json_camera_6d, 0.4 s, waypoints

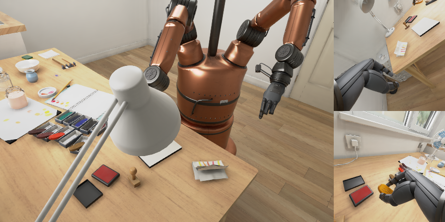R -168 66 722, -15 99 0, -98 -15 14, 12, tips 13 23 104, 12 56 105, 5 38 53, -8 36 46. L 337 10 795, -12 83 54, 48 -43 76, 9, tips 12 -24 105, 13 -55 106, 5 -36 62, -8 -34 55. Camera 594, 3 -81 -58
{"right": {"position": [-0.168, 0.066, 0.722], "rotation": [-0.134, -0.018, -0.991, -0.979, -0.154, 0.136], "gripper": 0.012, "thumb": [0.013, 0.023, 0.104], "index": [0.012, 0.056, 0.105], "middle": [0.005, 0.038, 0.053], "ring": [-0.008, 0.036, 0.046]}, "left": {"position": [0.337, 0.010, 0.795], "rotation": [-0.868, -0.349, 0.353, 0.483, -0.428, 0.764], "gripper": 0.009, "thumb": [0.012, -0.024, 0.105], "index": [0.013, -0.055, 0.106], "middle": [0.005, -0.036, 0.062], "ring": [-0.008, -0.034, 0.055]}}

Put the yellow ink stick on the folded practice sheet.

{"right": {"position": [-0.027, 0.088, 0.701], "rotation": [0.097, 0.041, -0.994, -0.995, 0.016, -0.096], "gripper": 0.000, "thumb": [0.014, 0.033, 0.101], "index": [0.014, 0.046, 0.102], "middle": [0.005, 0.038, 0.053], "ring": [-0.008, 0.036, 0.046]}, "left": {"position": [0.337, 0.010, 0.795], "rotation": [-0.868, -0.349, 0.354, 0.483, -0.428, 0.763], "gripper": 0.009, "thumb": [0.012, -0.024, 0.105], "index": [0.013, -0.054, 0.105], "middle": [0.005, -0.037, 0.063], "ring": [-0.008, -0.034, 0.055]}}
